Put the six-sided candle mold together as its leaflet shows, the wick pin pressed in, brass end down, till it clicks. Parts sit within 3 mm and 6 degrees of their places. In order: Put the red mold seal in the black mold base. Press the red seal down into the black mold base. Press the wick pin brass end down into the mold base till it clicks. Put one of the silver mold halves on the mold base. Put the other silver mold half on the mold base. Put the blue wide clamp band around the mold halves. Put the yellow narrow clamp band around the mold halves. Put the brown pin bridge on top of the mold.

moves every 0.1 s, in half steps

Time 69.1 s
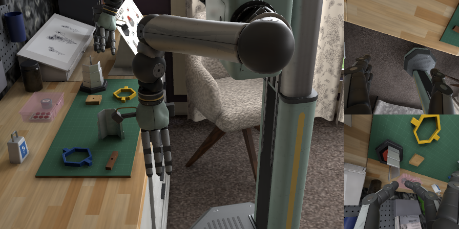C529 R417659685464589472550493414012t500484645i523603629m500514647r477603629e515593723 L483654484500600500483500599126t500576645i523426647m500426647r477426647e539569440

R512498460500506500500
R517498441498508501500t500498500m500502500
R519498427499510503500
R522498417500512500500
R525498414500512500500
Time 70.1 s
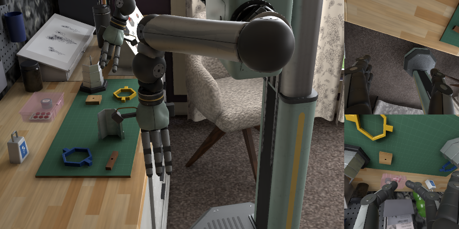C529 R428659645458588479531492405016t500482645i523603629m500516647r477603629e502587719 L483654484500600500483500599126t500576645i523426647m500426647r477426647e539568440

R525498414500512500500
R524498412500512500500
R524498412498512501500e408458430
R527500413498514501500e407452417
R525498414498514501500
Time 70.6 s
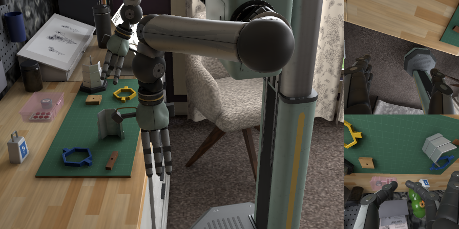C529 R435659619455588485518492402016t500482645i523603629m500516647r477603629e478576702 L483654484500600500483500599126t500576645i523426647m500426647r477426647e539568440

R524498412500512500500
R525498414500512500500
R525498414500514500500e434450367
R525502414498514501500e451442360
R522520428498512501500e462472377
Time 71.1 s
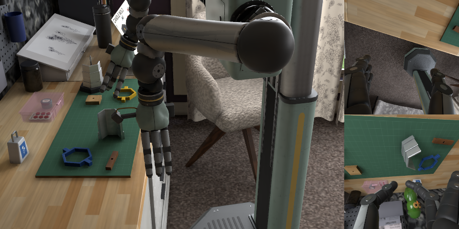C529 R440660596453588490506492400016t500482645i523603629m500516647r477603629e458563668 L483654483500600500483500599126t500576645i523426647m500426647r477426647e539569440

R517538447500508500500
R511548474
R504548494
R501542502
R503530503498500501500
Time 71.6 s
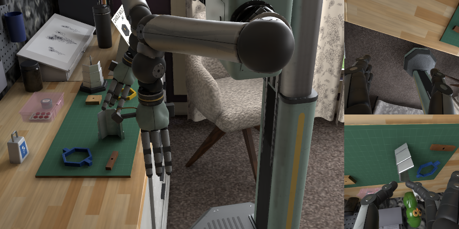C529 R442672590453588492503492400016t500482645i523602629m500516647r477603629e452569653 L483654484500600500483500599126t500576645i523426647m500426647r477426647e539568440

R503514501
R503504501
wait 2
R501498502
hold
R501498502
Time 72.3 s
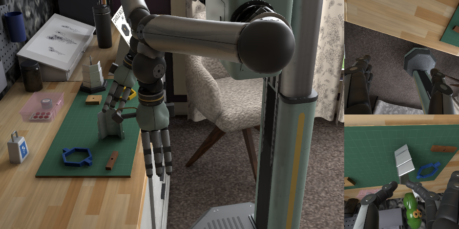C529 R442673590453588491503492400016t500482645i523603629m500516647r477603629e452571653 L483654484500600500483500599126t500576645i523426647m500426647r477426647e539569440

hold
hold
R502504504
R502508504
R501514502
R501516502501502497500
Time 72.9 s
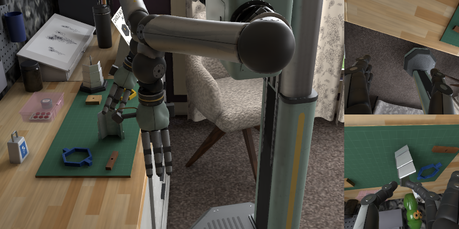C529 R442676590453588492503492400016t500482645i523603629m500516647r477603629e451572653 L483654484500600500483500599126t500576645i523426647m500426647r477426647e539569440

R502516504
R503514503500500500500
R503510503
R503508501
hold
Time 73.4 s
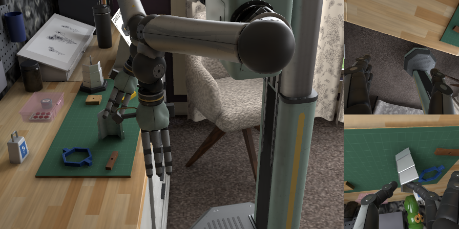C529 R442679590453588492502492400016t500482645i523603629m500516647r477603629e450575652 L483654484500600500483500599126t500576645i523426647m500426647r477426647e539569440

R501500502
hold
hold
hold
R503498501t500502500m500498500
Rt500505500m500495500e501494497
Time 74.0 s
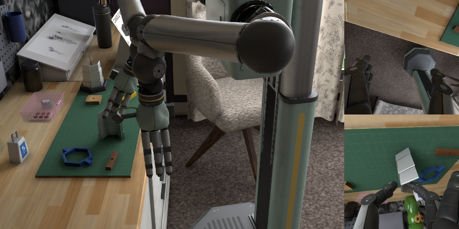C529 R442679590453588492502492400015t500483645i523603629m500516647r477603629e450575652 L483654484500600500483500599126t500576645i523426647m500426647r477426647e539569440

hold
Rt500505500m500495500
Rt500505500m500495500
Rt500505500m500495500
Rt500505500m500495500
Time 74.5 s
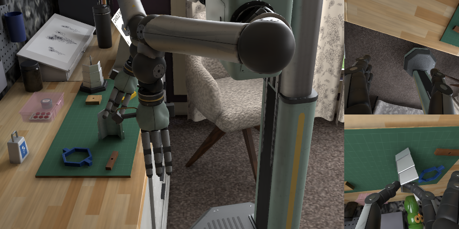C529 R442679590453588492502492400003t500489645i523603629m500509647r477603629e451575652 L483654484500600500483500599126t500576645i523426647m500426647r477426647e539569440

Rt500501500m500499500
Rt500507496i500499501m500488494r500497502
Rt500515492i500496504m500477487r500494505
Rt500520489i500492506m500470481r500494505
Ri500492506m500472482r500494505
R503498503t500519490i500494505m500471483r500494505
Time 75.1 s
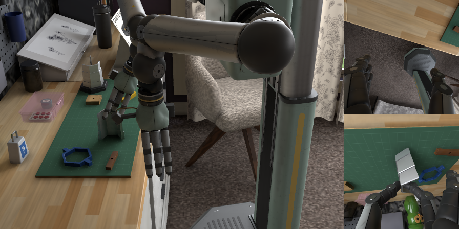C529 R442679590453588492502492400000t500491644i523595635m500506646r477596635e451575652 L483654483500600500483500599126t500576645i523426647m500426647r477426647e539569440

Ri500493504r500493505
Ri500493504r500493504
Ri500493504m500472482r500493504
Ri500493504r500493504
Ri500493504r500493504
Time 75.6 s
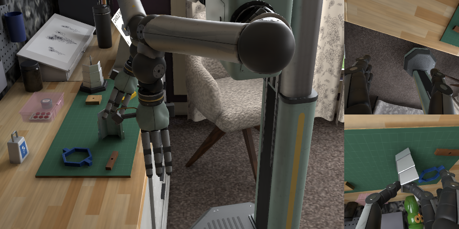C529 R442679591453588492502492400000t500491644i523585641m500506646r477586641e451575652 L483654483500600500483500599126t500576645i523426647m500426647r477426647e539569440

R503498503i500493504r500493504
Ri500494503r500494503
hold
hold
R503486501
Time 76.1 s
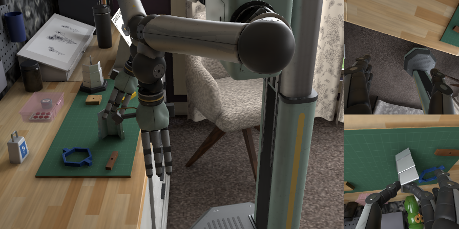C529 R442679591453588492502492400000t500491644i523578645m500506646r477579645e451575652 L483654484500600500483500599126t500576645i523426647m500426647r477426647e539569440

R503470501
R501454502
R502446504
R500440506
R500438511500498500500
